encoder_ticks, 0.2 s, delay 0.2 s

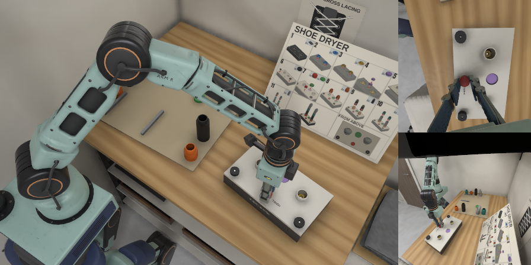R joints 37 39 -26 92 20 54 19, 334 -443 884, 0 0 -100, 100 2 0, 27. Torso joints 305. Base. Camera -115 -529 1746, 49 33 -81, 52 -86 -4
2471,2489,1751,3090,2274,2665,2266,27,305,0,0,2048

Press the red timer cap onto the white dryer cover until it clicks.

2470,2488,1752,3095,2274,2660,2266,41,304,0,0,2048
